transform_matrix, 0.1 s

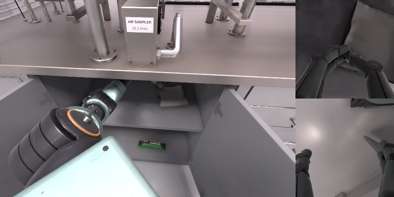R 328 -237 348, 0 0 -100, 0 100 0, 126, tips 0 -75 146, 12 74 147, -12 74 147. L 622 543 445, 53 -18 -83, -32 -95 0, 0, tips 0 6 146, 12 2 145, -12 -4 148. Head 50 44. Camera 105 64 1021, 46 55 -70, 76 -64 0
right matrix: -1.000 0.000 -0.002 0.328 0.000 1.000 -0.001 -0.237 0.002 -0.001 -1.000 0.348; gripper: 0.126; thumb: 0.000 -0.075 0.146; index: 0.012 0.074 0.147; middle: -0.012 0.074 0.147
left matrix: 0.785 -0.325 0.528 0.622 -0.268 -0.946 -0.183 0.543 0.559 0.002 -0.829 0.445; gripper: 0.000; thumb: 0.000 0.006 0.146; index: 0.012 0.002 0.145; middle: -0.012 -0.004 0.148
head: 0.870 0.769

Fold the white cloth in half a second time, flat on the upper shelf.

right matrix: -1.000 0.000 -0.001 0.328 0.000 1.000 0.000 -0.237 0.001 0.000 -1.000 0.349
left matrix: 0.785 -0.325 0.528 0.618 -0.269 -0.946 -0.183 0.547 0.559 0.002 -0.829 0.447; thumb: 0.000 -0.018 0.132; index: 0.012 0.016 0.137; middle: -0.012 0.018 0.136
